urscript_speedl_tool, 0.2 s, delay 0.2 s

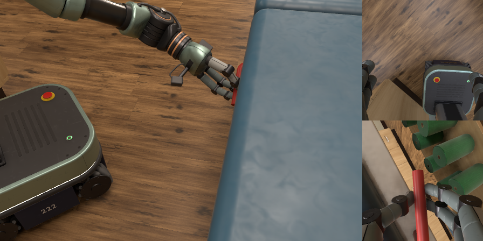R 102 522 600, 77 43 -48, -18 86 48, 7, tips 0 -16 145, 12 10 146, -12 6 145. L -329 358 1199, 0 100 0, 52 0 -86, 126, tips 0 75 145, 12 -74 147, -12 -74 147. Camera 1078, -3 71 70, 100 4 0

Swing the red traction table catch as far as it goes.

speedl(in_tool([-0.010, 0.039, 0.008, -0.22, -0.14, 0.61]), a=5) # right
rq_move(255) # right
set_thumb([0.000, 0.000, 0.000]) # right
set_index([0.000, 0.000, 0.000]) # right
set_middle([0.000, 0.000, 0.000]) # right
speedl(in_tool([0.000, 0.000, 0.000, 0.00, 0.00, 0.00]), a=5) # left
rq_move(0) # left
set_thumb([0.000, 0.000, 0.000]) # left
set_index([0.000, 0.000, 0.000]) # left
set_middle([0.000, 0.000, 0.000]) # left
